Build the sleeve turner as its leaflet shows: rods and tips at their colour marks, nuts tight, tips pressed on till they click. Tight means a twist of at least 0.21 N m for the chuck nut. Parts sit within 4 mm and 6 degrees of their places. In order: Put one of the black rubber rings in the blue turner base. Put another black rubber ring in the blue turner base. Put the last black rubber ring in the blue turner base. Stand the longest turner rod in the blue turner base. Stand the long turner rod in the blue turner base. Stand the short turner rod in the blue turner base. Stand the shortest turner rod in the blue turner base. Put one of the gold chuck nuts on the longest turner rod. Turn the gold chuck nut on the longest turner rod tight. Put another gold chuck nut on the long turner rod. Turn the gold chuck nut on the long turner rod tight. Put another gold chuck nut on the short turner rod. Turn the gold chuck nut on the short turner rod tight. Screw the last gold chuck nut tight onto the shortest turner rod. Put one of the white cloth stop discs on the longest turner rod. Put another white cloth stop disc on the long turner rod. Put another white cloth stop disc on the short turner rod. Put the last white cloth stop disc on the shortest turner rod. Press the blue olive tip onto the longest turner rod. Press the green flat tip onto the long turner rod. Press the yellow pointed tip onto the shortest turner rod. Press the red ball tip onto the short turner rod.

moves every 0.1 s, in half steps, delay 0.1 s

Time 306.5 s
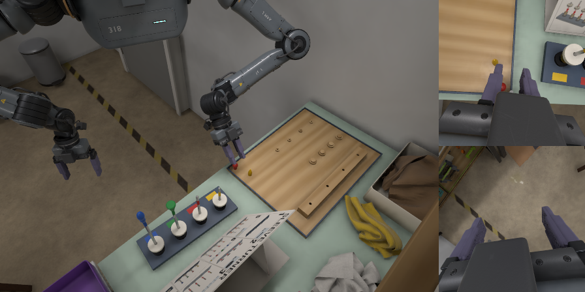C551 R384694382503597475401500488094e311599401 L516697398537579451420500440028e562630470

L528520524500500500500
L516512514
L506506506
hold
hold
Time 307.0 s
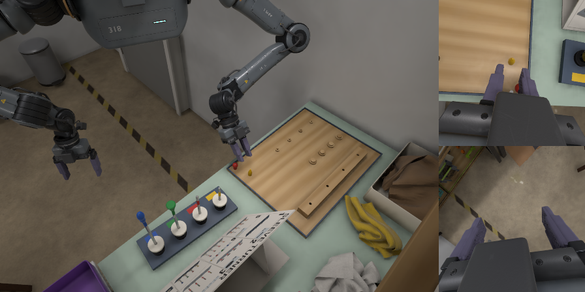C551 R383694382503597475401500489094e311599401 L521701403537579451420500440028e564629481

hold
L503506497
L505516491
L511532485
L516542478
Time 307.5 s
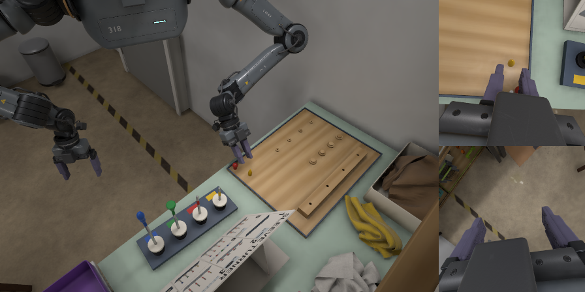C551 R383694382503597475401500489094e311599401 L522704401537579451420500440028e563631482

L521546475
L519542475
L514530482
L510518489
L506508496
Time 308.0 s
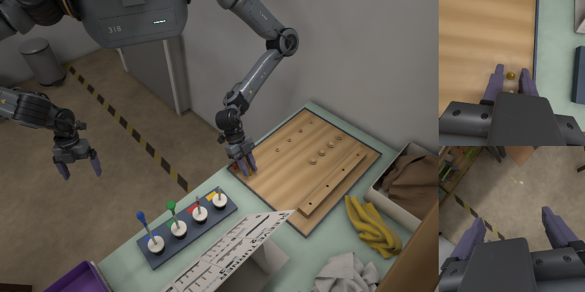C551 R383694382503597475401500489094e311599401 L527714395537579451420500440028e558638487

hold
hold
L500500500500500500472
hold
hold
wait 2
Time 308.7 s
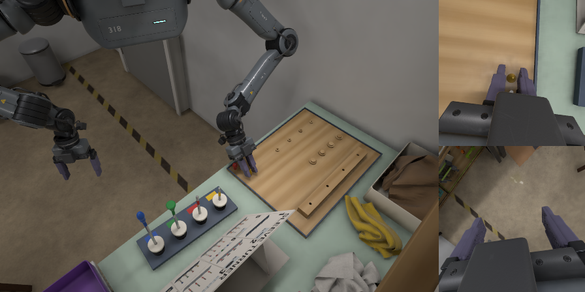C551 R383694382503597475401500489094e311599401 L527715395537579451420500440023e557638488

hold
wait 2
L500490500
L498478499
L496462494
L491446489
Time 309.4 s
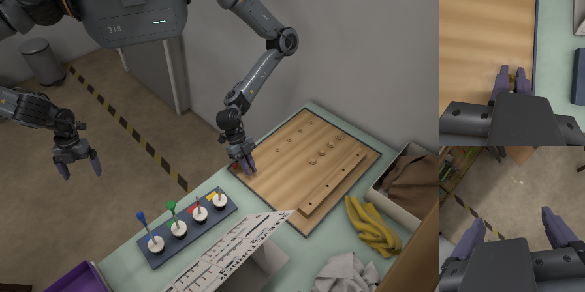C551 R383694382503597475401500488094e311599401 L527713395537579451420500440014e558637488

L479438474
L466436457
L452438442
L446440434
L445442431
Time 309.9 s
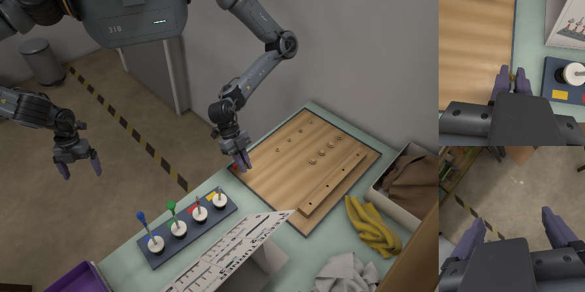C551 R383694382503597475401500489094e311599401 L519696386537579451420500440014e555640481

L445444431
L444448433
L447454438
L454466449
L465482459
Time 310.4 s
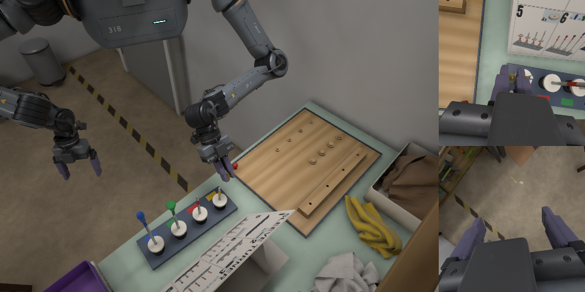C551 R383694382503597475401500489094e311599401 L504681368537579451420500440014e544645461

L480498477
L490508491
L497508497
hold
hold
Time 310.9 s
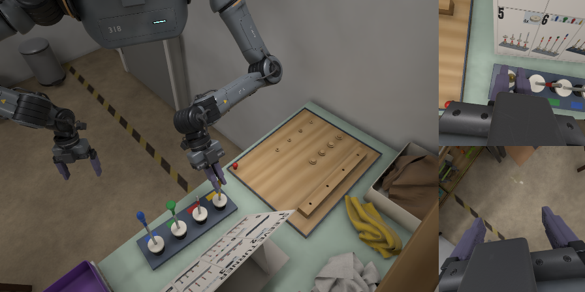C551 R383694382503597475401500488094e311599401 L499680362537579451420500440014e539646455

hold
L501508503
L503516503
L502520501
L500516500
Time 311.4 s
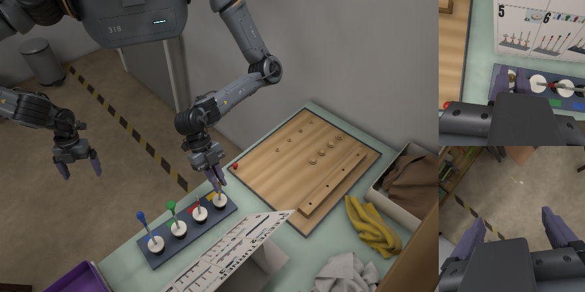C551 R383694382503597475401500489094e311599401 L499683362537579451420500440014e539646455

L500510500
hold
hold
L500508500
L500512500
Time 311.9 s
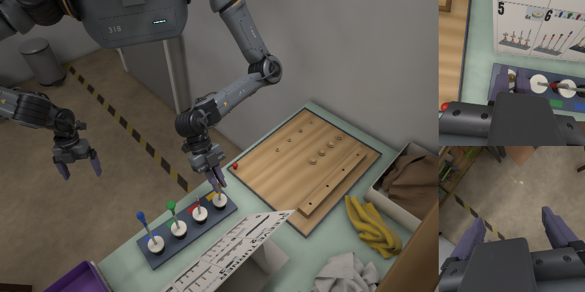C551 R383694382503597475401500489094e311599401 L499684362537579451420500440014e539646455

L500516500
L502518501
L502518501
L501516503
L502516501
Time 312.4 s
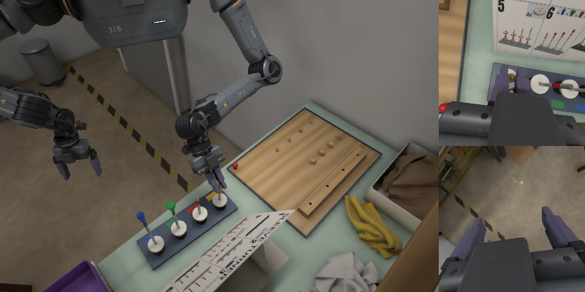C551 R383694382503597475401500488094e311599401 L499686362537578450420500440014e539646455

L502514501
L502510501
L502504501
L501500503
L501498503
hold
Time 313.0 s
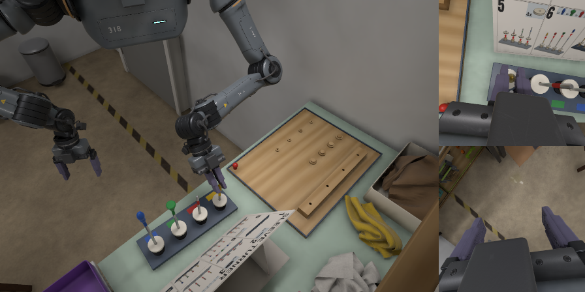C551 R383694382503597475401500489094e311599401 L499686362537579451420500440014e539646456

hold
L500500500
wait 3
L501500503500500500515
L501500503500500500513
hold
hold
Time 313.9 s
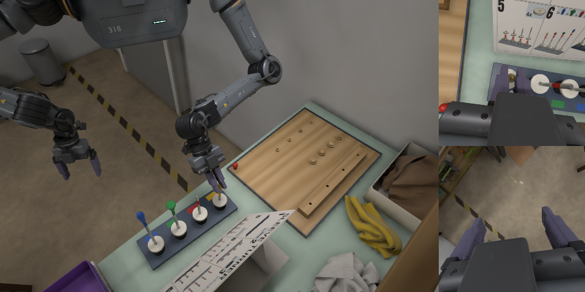C551 R383693382503597475401500489094e311599401 L499686362537579451420500440014e539646456

L500500500
hold
L497496501
L494490506
L489480515
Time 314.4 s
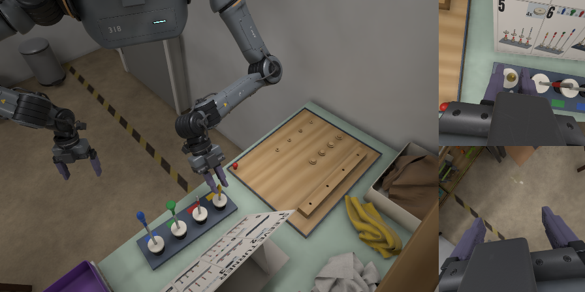C551 R383694382503597475401500488094e311599401 L499686363537579451420500440027e539646456

L480466529
L474462542500502500500
L479476550502506501500
L494496557502510501500
L507518568504514501500
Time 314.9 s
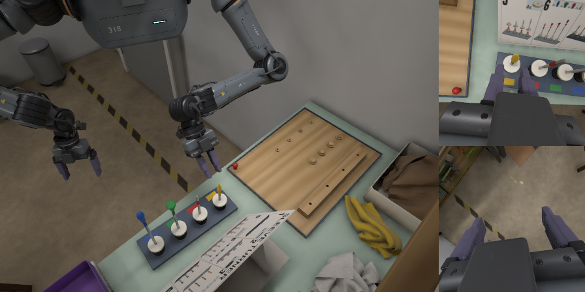C551 R383693382503597475401500488094e311599401 L494678373535579450418500443027e544643455

L517534575504518501500
L522544585504522501500
L527546591506526502500
L531548592506526502500
L530548588506526502500
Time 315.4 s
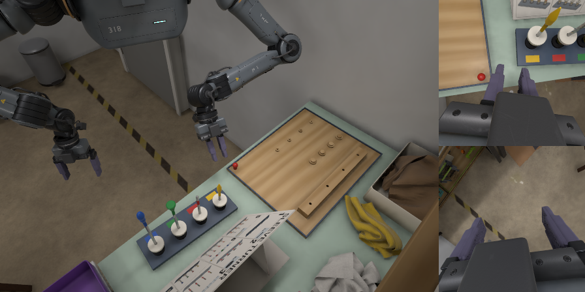C551 R383694382503597475401500488094e311599401 L500689395524581447408501460027e557637475

L533546578506528502500
L534542564505528504500
L533532540503524503500
L530520516504518501500
L522510497504512501500
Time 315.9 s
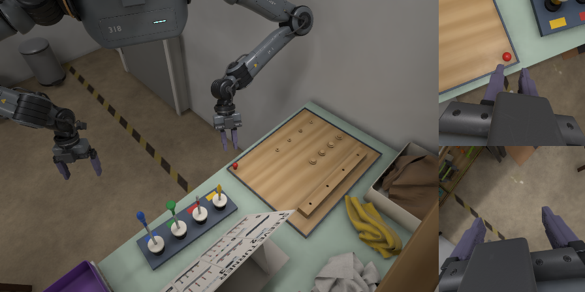C551 R384694383503597475401500488094e311599401 L509699412509584446401501483027e569622495

L513506492502506501500
L506502496
hold
L501500498
L501500498
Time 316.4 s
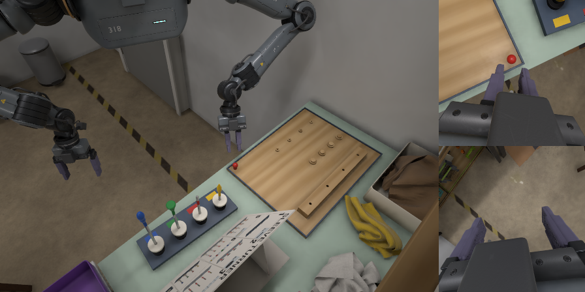C551 R383694382503597475401500489094e311599401 L511700411507585447401500488027e570619495

L501502498502500501500
L500508494504498501500
L501518485506494502500
L502530473512490502500
L504540468516488503500
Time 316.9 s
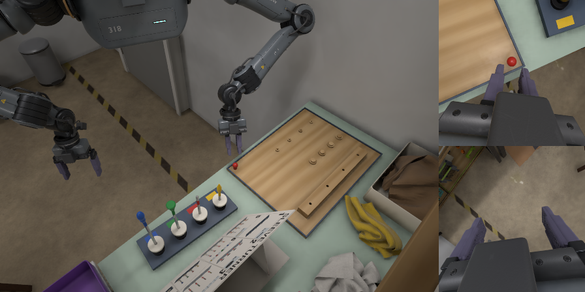C551 R383694382503597475401500488094e311599401 L512703409508587451401500485027e569621494

L505548466514490502500
L505550472508494501500
L503538484
L503522492
L501510496
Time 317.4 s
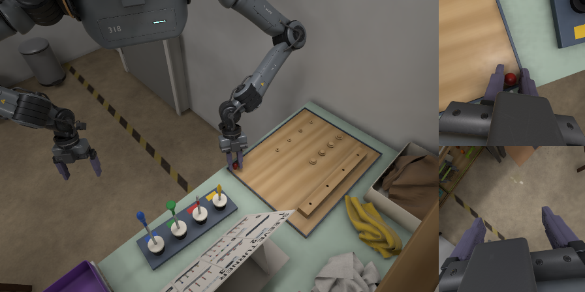C551 R383694382503597475401500488094e311599401 L513715401510590459402501478027e563632486

hold
L500500500500500500474
hold
hold
hold
hold
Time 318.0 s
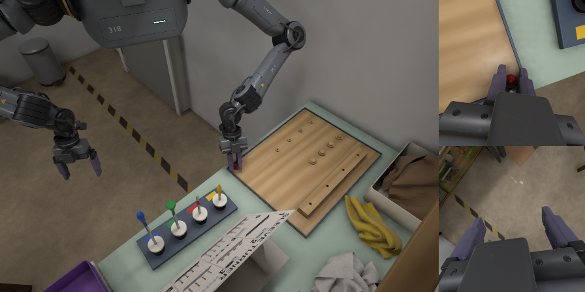C551 R383694382503597475401500489094e311599401 L513715401509590459402500479020e562632485

hold
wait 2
L500490500
L500478500
L496462505502498501500
L489452513
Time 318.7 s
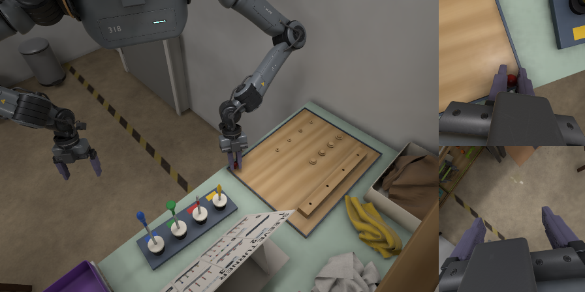C551 R383694382503597475401500489094e311599401 L513713401509590458402500479019e563631486

L475460530500496500500
L464476545500494500500
L456490557500492500500e495504515
L452496556500490500500
L455490534500490500500
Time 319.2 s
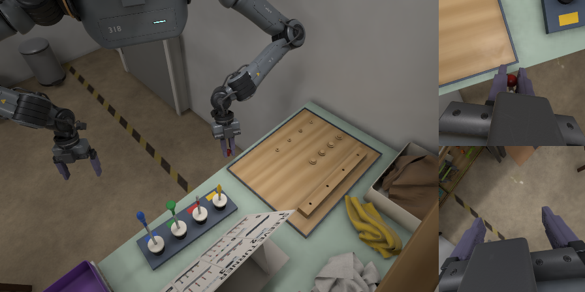C551 R383694382503597475401500489094e311599401 L505704411511591459403500474019e562632489

L458482507500490500500
L466478480500490500500
L475478468500492500500
L482478467501490498500e375578541
L485468449499488497500e373564515
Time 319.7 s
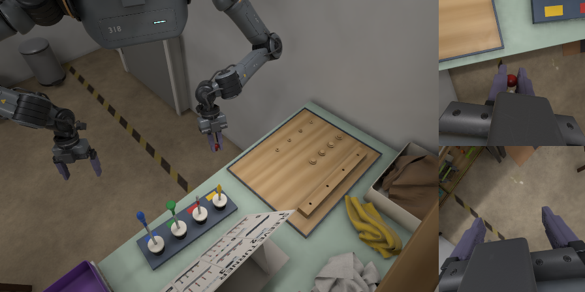C551 R383694382503597475401500489094e311599401 L495699412514591460406499466019e542650497

L482456427500488500500e371556476
L481448410500488500500e385542439
L481450405501486498500e414528410
L484450402499488497500e440514396
L486452403498490499500e453502394
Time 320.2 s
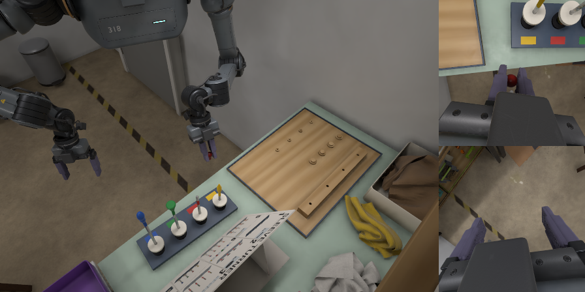C551 R383694382503597475401500489094e311599401 L490688392519591463411500455019e510663489

L486452403498490499500e464492393
L488450403500488500500
L488450403500488500500
L486456407498490499500
L489466418498490499500
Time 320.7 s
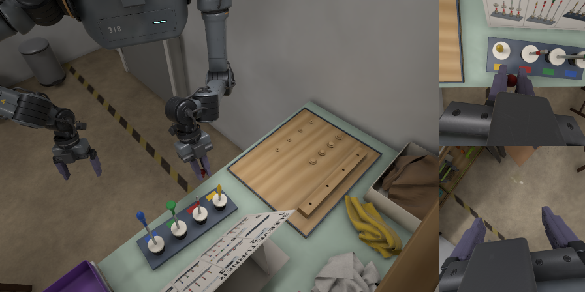C551 R383694382503597475401500489094e311599401 L486675365523591465416501445019e499660459

L490480434499492502500
L492496455499496502500
L495508477498498499500
L499512491
L501506498500500500500
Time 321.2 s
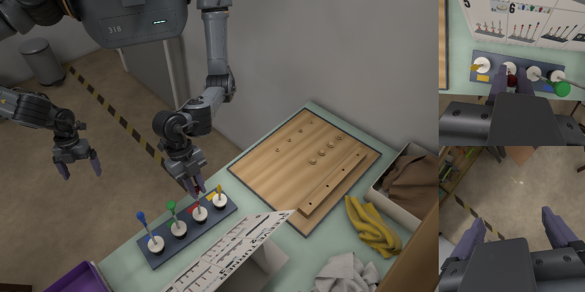C551 R383693382503597475401500489094e311599401 L483671350525591467420500440019e500653443

hold
hold
L499502502
L499508502
L499514502
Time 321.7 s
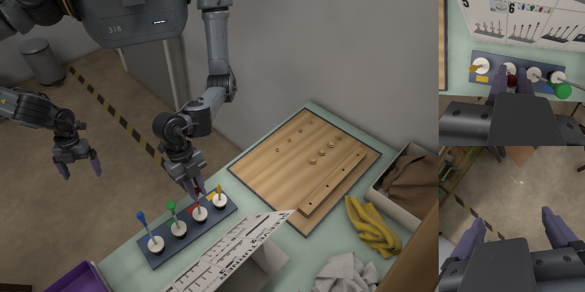C551 R383694382503597475401500489094e311599401 L483672349526591466420500440019e500653443

L499518502
L499518502
hold
hold
hold
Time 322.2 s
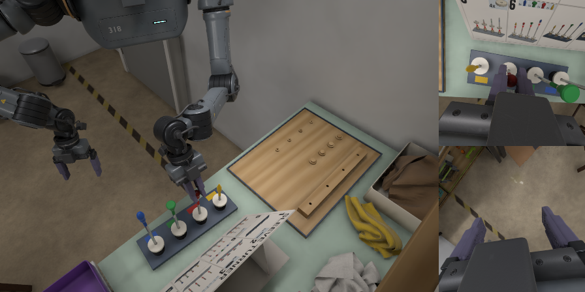C551 R384694382503597475401500489094e311599401 L483675350526591466420500440019e502654444

L498508499
L498514499
L498516499
L497518501
L497520501
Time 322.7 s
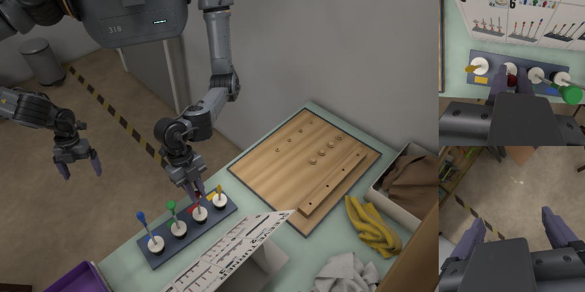C551 R384694382503597475401500488094e311599401 L483677350526591466420501440019e503653444

L497518501
hold
hold
L497508501
L497502501
L497500501
L497496501
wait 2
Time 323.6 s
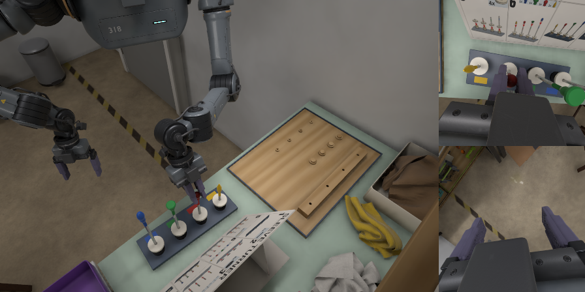C551 R383694382503597475401500489094e311599401 L483678350526591466420500440019e503654444

L500500500
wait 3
L499500502500500500515
L499500502500500500514
hold
hold
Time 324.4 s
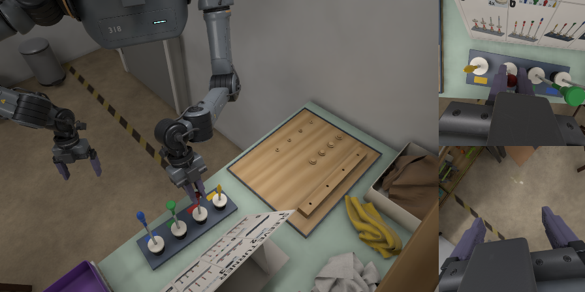C551 R383694382503597475401500489094e311599401 L483678350526591466420500440022e503654444

L500500500
hold
L497498501
L494490506
L487482515
L479472525
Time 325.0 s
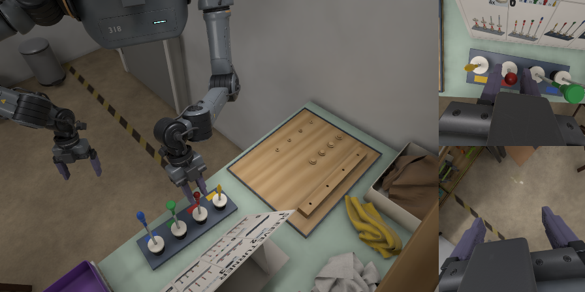C551 R383694382503597475401500488094e311599401 L483677350525591466420500440033e503654445

L473466531498500499508
L469466536493500496500
L468474538487500489526
L468488540480500483500
L468498540477500480540
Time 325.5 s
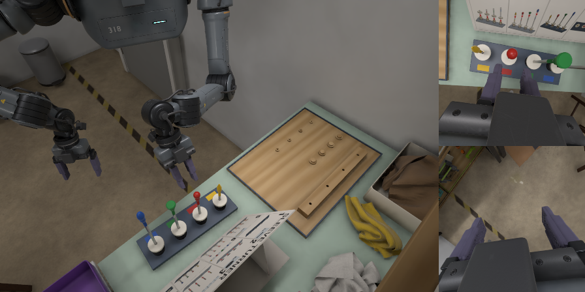C551 R383694382503597475401500488094e311599401 L476669358528589463420500440033e501656449

L473504537475500479532
L477506532475500481530e549480480
L480506527478500484500e533480477
L484504522483500488506
L489502515490500492500
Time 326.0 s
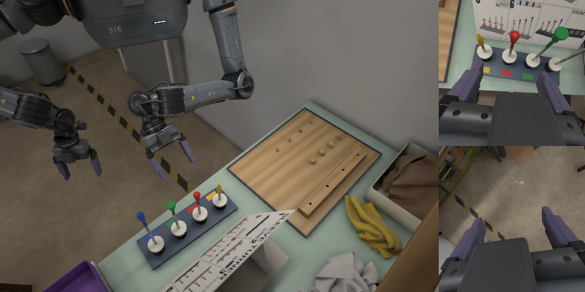C551 R383694382503597475401500489094e311599401 L468669369543569442420500440089e516652445

L495502509495500496500
hold
hold
hold
hold
L498500499
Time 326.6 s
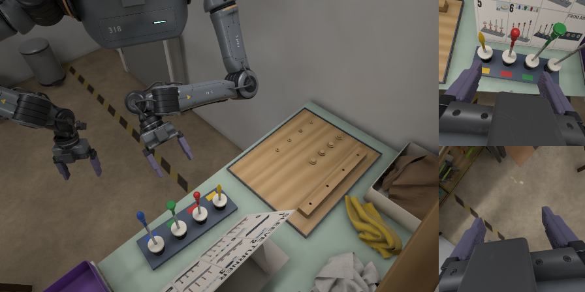C551 R383694382503597475401500488094e311599401 L467669371546564439420500440094e517650443

hold
L498500499
hold
hold
hold
hold
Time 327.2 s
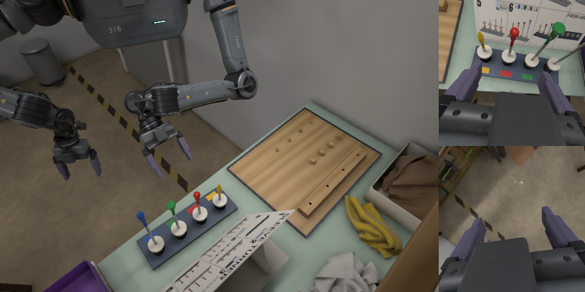C551 R383694382503597475401500489094e311599401 L466669371546565439420500440094e517650443

hold
hold
hold
hold
hold
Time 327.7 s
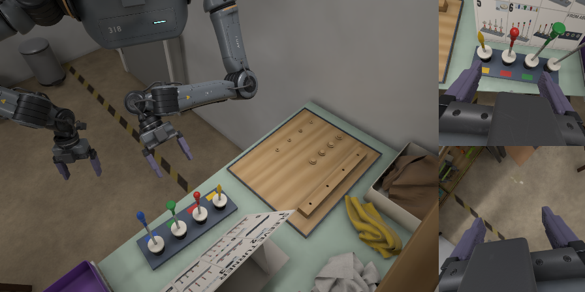C551 R383694382503597475401500488094e311599401 L466669371546565439420500440094e517650443

done
